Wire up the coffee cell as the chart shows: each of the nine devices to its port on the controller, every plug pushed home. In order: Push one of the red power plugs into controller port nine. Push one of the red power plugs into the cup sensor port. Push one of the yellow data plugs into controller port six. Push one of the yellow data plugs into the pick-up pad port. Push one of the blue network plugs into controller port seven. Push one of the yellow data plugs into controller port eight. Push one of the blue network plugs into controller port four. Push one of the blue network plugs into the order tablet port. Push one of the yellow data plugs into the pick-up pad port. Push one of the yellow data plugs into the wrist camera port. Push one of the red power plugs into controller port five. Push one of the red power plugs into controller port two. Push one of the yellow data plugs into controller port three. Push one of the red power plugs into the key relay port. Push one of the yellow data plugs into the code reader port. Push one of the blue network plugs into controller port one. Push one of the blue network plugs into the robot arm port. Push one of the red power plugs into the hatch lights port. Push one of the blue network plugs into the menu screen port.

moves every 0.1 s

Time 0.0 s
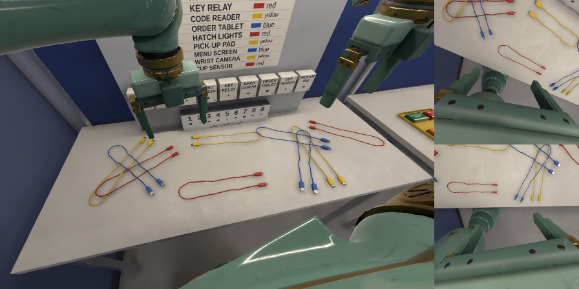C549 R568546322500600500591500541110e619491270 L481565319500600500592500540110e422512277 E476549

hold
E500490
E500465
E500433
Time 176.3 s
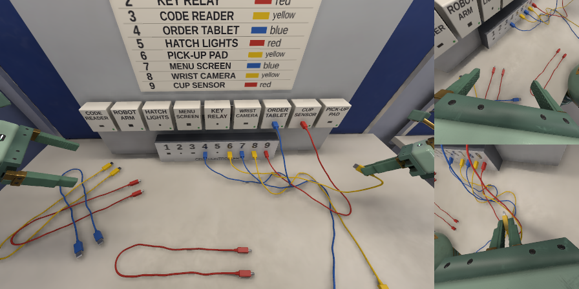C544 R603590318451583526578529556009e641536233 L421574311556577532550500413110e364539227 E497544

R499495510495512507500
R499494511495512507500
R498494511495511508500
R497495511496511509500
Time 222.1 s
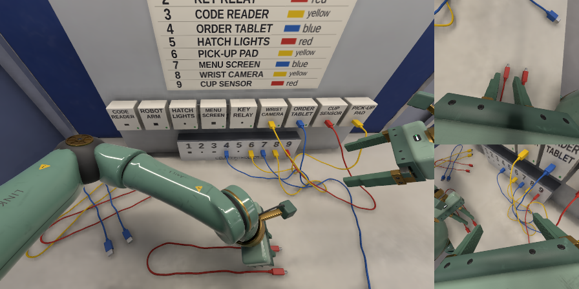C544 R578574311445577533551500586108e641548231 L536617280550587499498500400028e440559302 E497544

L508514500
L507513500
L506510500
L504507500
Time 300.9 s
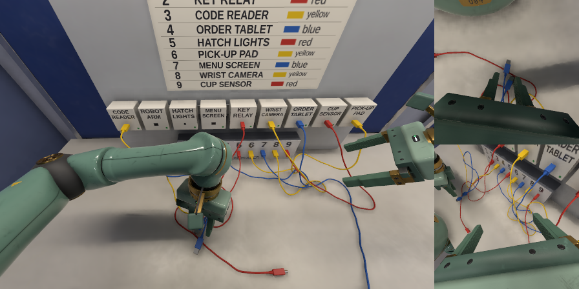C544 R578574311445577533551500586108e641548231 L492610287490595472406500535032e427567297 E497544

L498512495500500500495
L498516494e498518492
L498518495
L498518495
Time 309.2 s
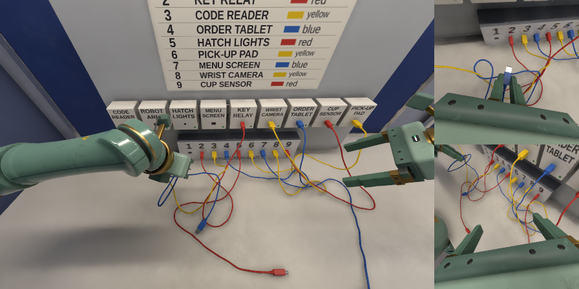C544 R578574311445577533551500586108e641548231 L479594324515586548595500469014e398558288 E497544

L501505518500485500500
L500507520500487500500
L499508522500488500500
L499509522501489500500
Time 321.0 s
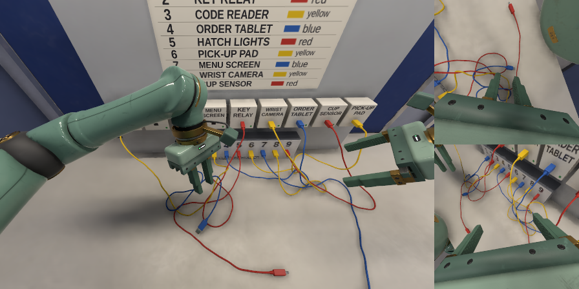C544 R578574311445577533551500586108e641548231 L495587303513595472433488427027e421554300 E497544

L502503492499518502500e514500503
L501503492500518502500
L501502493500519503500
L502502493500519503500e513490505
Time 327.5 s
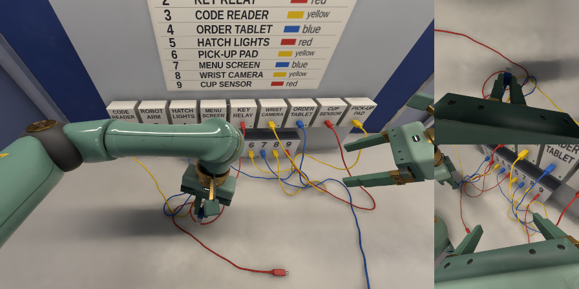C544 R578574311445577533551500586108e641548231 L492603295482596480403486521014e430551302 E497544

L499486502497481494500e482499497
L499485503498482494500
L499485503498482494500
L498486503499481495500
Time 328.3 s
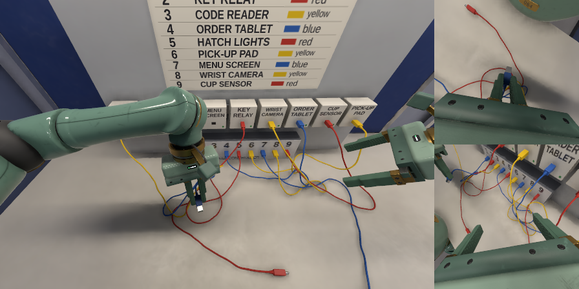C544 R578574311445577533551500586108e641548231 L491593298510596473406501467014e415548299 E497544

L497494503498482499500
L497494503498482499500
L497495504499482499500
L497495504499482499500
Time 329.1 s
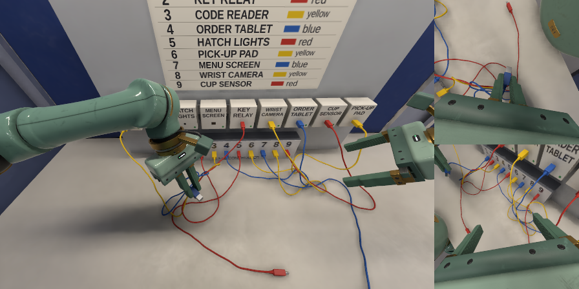C544 R578574311445577533551500586108e641548231 L488589301527594479437501423014e405546294 E497544

L497495504499483499500
L498496502499489499500
hold
L500500500500500500500
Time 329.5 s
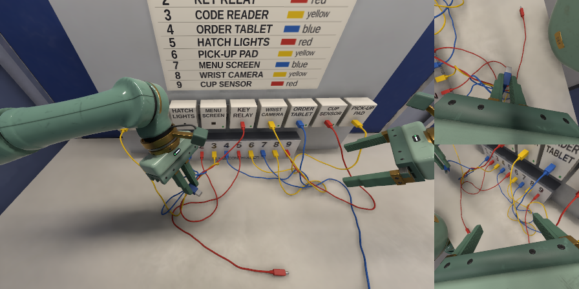C544 R578574311445577533551500586108e641548231 L488587303532593483450501413014e402546292 E497544

L500500500
hold
hold
hold
L499497502500492500500
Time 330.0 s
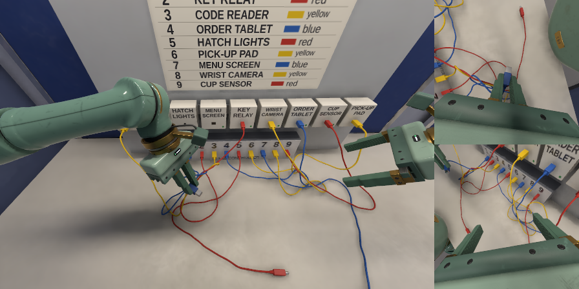C544 R578574311445577533551500586108e641548231 L488587303531593483450501414014e402546292 E497544

L498495505499484499500
L497495505499482498500
L496495505500482498500
L496495505500482498500
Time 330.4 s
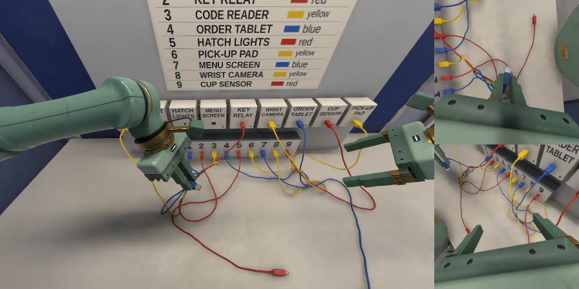C544 R578574311445577533551500586108e641548231 L487585305537593490473501404014e398544290 E497544

L496495505499482498500
L494496505499482498500
L493496506500482498500
L492497506500482498500
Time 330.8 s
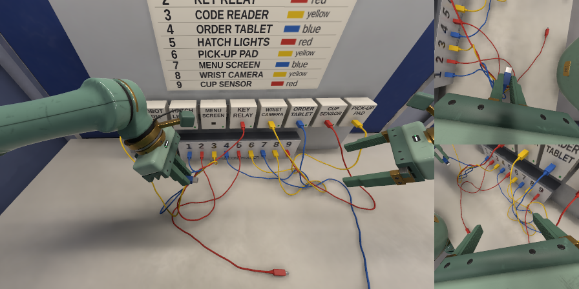C544 R578574311445577533551500586108e641548231 L484584307541591500500500400014e393543287 E497544

L492497506500482498500
L492497506501482498500
L491497506501482498500
L491497506500482498500
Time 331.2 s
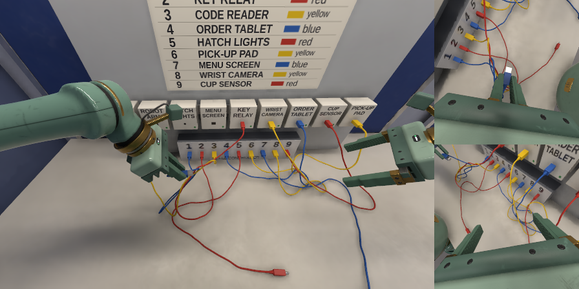C544 R578574311445577533551500586108e641548231 L481583310542590512527501404014e389541283 E497544

L491497506501482498500
L490497506501482499500
L490497506501482499500
L491497506501482498500
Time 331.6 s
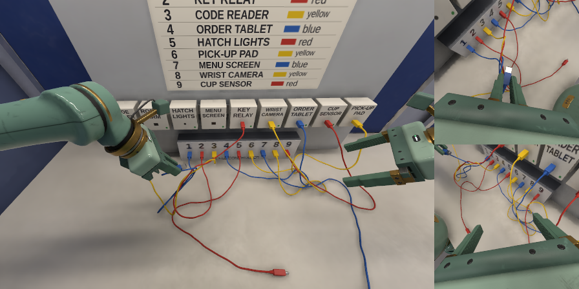C544 R578574311445577533551500586108e641548231 L477582313539589524552501414014e386539280 E497544

L490497506501482498500
L490497506502482499500
L490497506502482499500
L489498507501482499500
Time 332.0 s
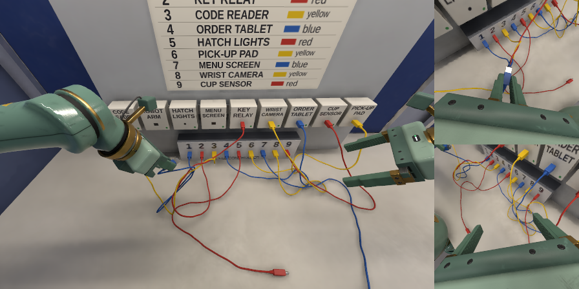C544 R578574311445577533551500586108e641548231 L473581316533587536573501431014e385538278 E497544

L489498507501482499500
L488497508501482500500
L488498509500482500500
L487498510500482500500
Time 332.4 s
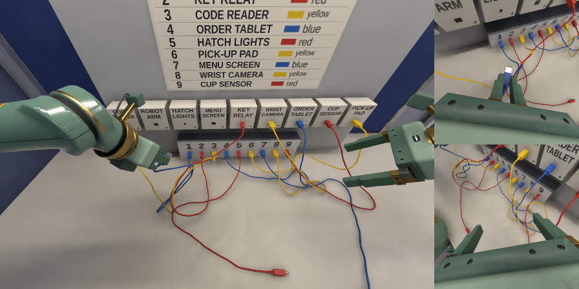C544 R578574311445577533551500586108e641548231 L468580320523586545588500453014e385535279 E497544

L487498510500482501500
L488498508500484501500
L491498506500486500500
L493499504500490500500
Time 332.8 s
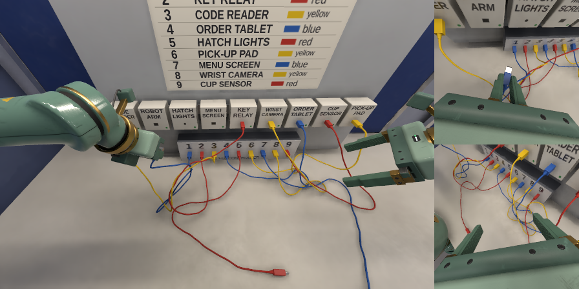C544 R578574311445577533551500586108e641548231 L463579324512586549597500476014e386532280 E497544

L495499503500494501500
hold
L499499500500499500500
hold
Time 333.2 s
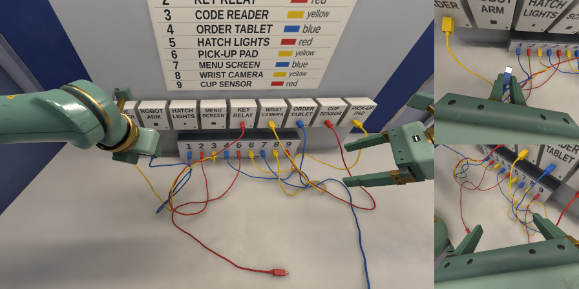C544 R578574311445577533551500586108e641548231 L462579325509586549598501482014e387531280 E497544

hold
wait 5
L499500502
L498500504500498500500
L496499508500496500500
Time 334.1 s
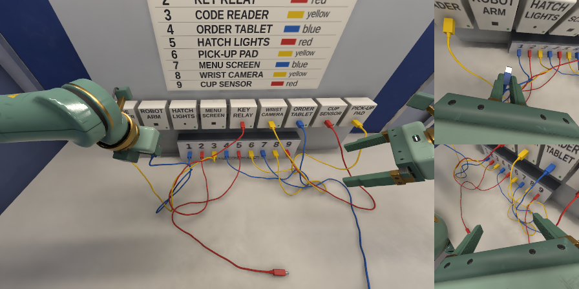C544 R578574311445577533551500586108e641548231 L461579326508587550599501483014e387531280 E497544

L494499512500495500500
L493499517501493500500
L492499519501492500500
L492498520500492500500
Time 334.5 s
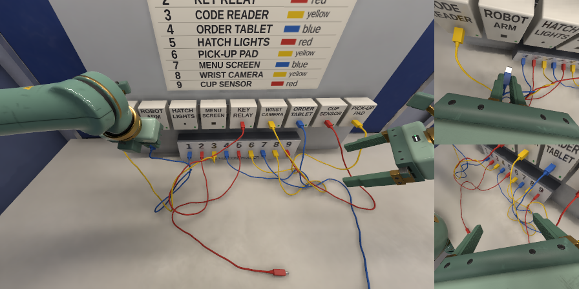C544 R578574311445577533551500586108e641548231 L458579333503586550600501494014e388531281 E497544

L492497519500493500500
L493498519501494500500
L494499517501496500500
L496499516
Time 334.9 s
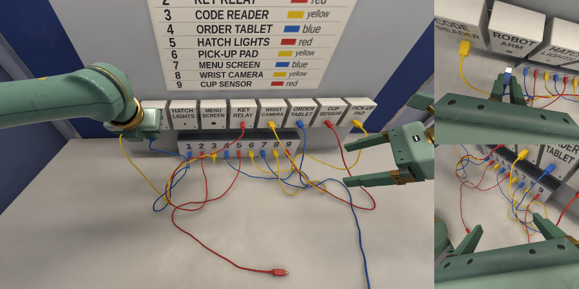C544 R578574311445577533551500586108e641548231 L456579341499586551600501501014e390531283 E497544

L498499515
L499500513
L499500510
L499499507
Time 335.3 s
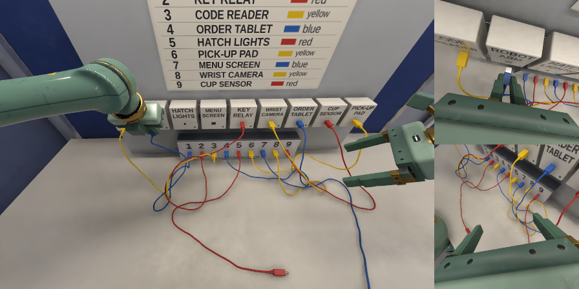C544 R578574311445577533551500586108e641548231 L455579347499586551600500501014e392532285 E497544

L499499504
hold
hold
hold
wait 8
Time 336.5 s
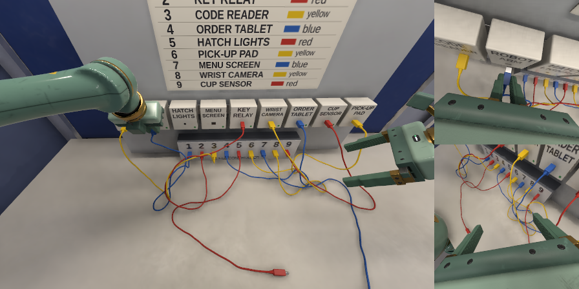C544 R578574311445577533551500586108e641548231 L455579348499586551600500501014e392533285 E497544

L499500500497499500500
L498499501495498500500
L499499502
L500500503
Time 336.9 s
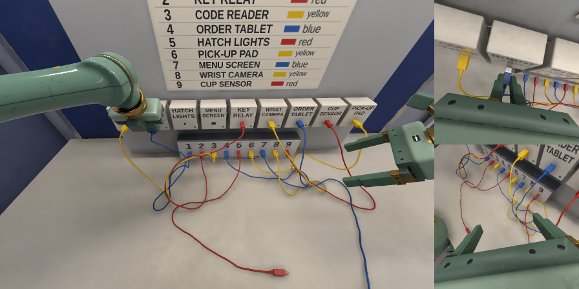C544 R578574311445577533551500586108e641548231 L455579348498588547600500503014e393532286 E497544

L500500504
L499499504
hold
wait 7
L500500501
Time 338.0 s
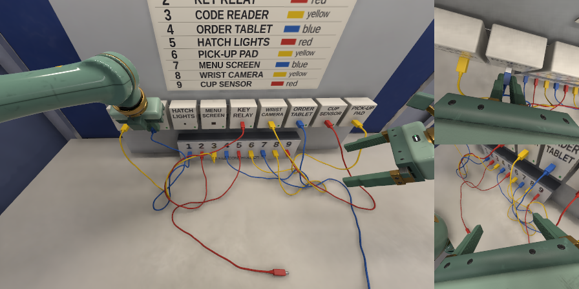C544 R578574311445577533551500586108e641548231 L454579350498588547600500503014e394532286 E497544

L500500503
L500500504
L500500505
L500500505
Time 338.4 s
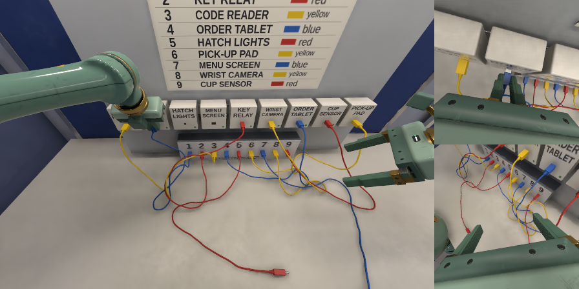C544 R578574311445577533551500586108e641548231 L454579351498588547600501503014e394532287 E497544

L500500505
L500500506
L500500506
L500500506
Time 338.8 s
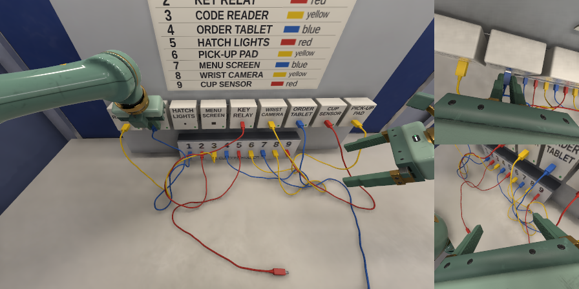C544 R578574311445577533551500586108e641548231 L454579352498589546600501503014e395532288 E497544

L500500505
L500500504
L500500504
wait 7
L500500502
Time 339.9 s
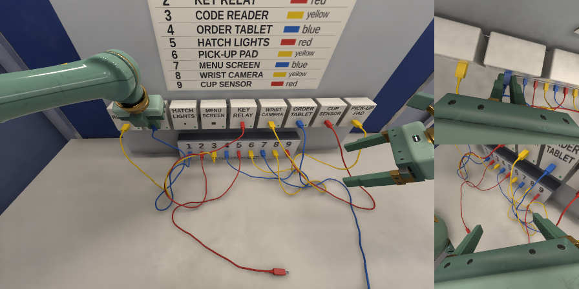C544 R578574311445577533551500586108e641548231 L454579353498589546600501503014e395532288 E497544

L500500501
L500500499
L500500498
hold
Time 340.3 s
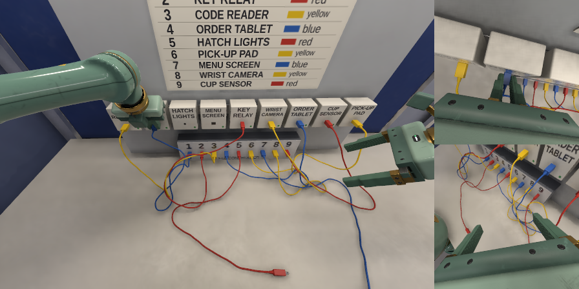C544 R578574311445577533551500586108e641548231 L454579352498588547600501503014e394532287 E497544

hold
L500500498499500500515
hold
L500499499500500500500
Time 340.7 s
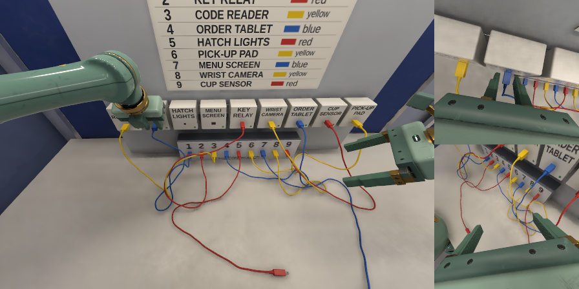C544 R578574311445577533551500586108e641548231 L454579352498588547600501503029e394532287 E497544

hold
hold
hold
L500497498
L500494497
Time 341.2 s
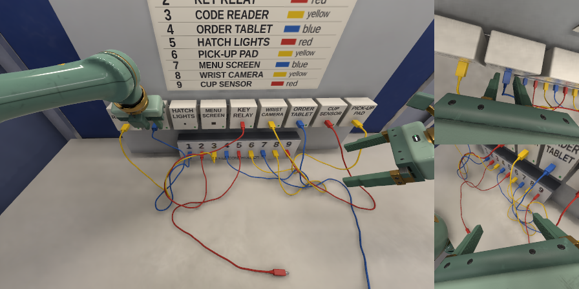C544 R578574311445577533551500586108e641548231 L454578351498588547600500503029e394532287 E497544

L500489494
L501485491
L503484488500502500500
L506485486500504500500
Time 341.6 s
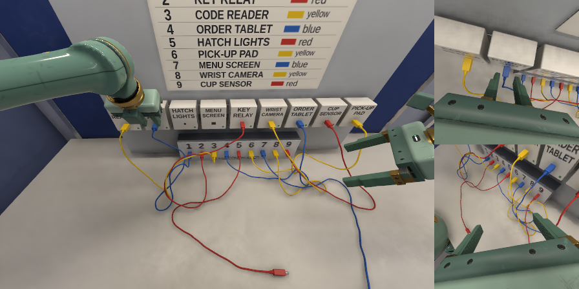C544 R578574311445577533551500586108e641548231 L455572348499588547600501501029e393529286 E497544

L513490483500508500500
L520495480500511500500
L526500477501514500500
L530504475501517499500
